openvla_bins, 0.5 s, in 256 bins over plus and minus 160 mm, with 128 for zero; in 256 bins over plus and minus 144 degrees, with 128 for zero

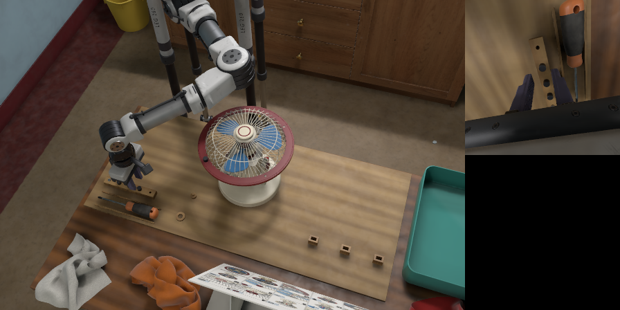R -285 76 1459, 8 55 83, -36 79 -49, 29. Base. Camera 1297, -8 -56 -83

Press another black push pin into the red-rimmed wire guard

130 141 147 128 128 128 68 128 128 128
